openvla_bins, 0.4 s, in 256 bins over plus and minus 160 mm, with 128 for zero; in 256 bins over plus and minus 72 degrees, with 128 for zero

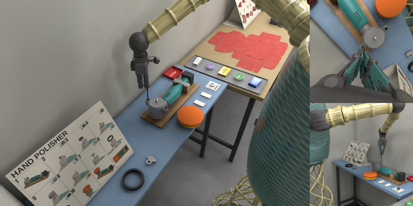R -55 -92 1128, 5 71 70, -3 71 -71, 4. Base. Camera 929, -4 -71 -71

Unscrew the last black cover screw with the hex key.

128 129 127 127 119 120 0 128 128 128
